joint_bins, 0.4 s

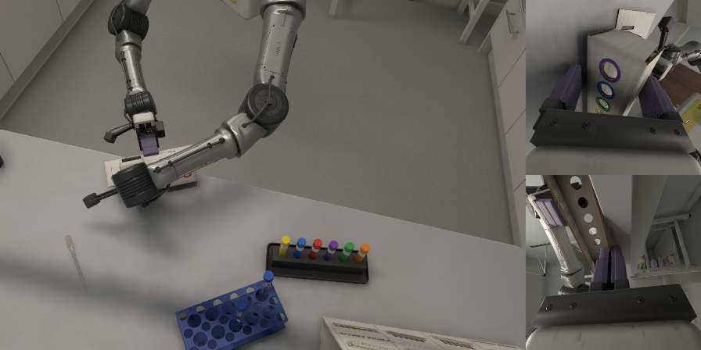R joints 42 -4 -74 69 50 3 78, 507 271 1, 40 92 0, 0 0 -100, 2. L joints 65 43 -60 55 106 -99 -13, 596 359 55, -24 -58 -78, -30 -72 63, 80. Torso joints 205. Base. Camera 818 959 937, -43 -39 -81, -75 66 8

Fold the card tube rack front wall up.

127 128 130 130 128 126 127 0 124 127 131 124 135 126 126 217 128 128 128 128
